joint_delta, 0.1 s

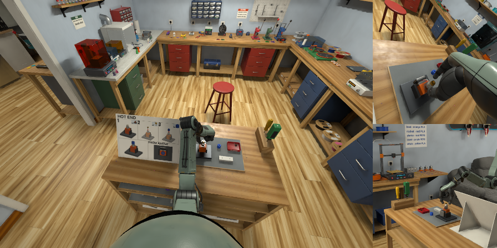R joints 12 25 92 -31 -95 49, 657 -221 138, 0 0 -100, 34 -94 0, 18, tips 19 30 149, 20 82 150, 8 53 85, -13 49 78. Torso joints 723. Base. Camera 110 -14 865, 69 -12 -71, -17 -98 0

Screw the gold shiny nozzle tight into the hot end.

R514484527540531422499t500500500i500499500m500500502r500500502 B500500500
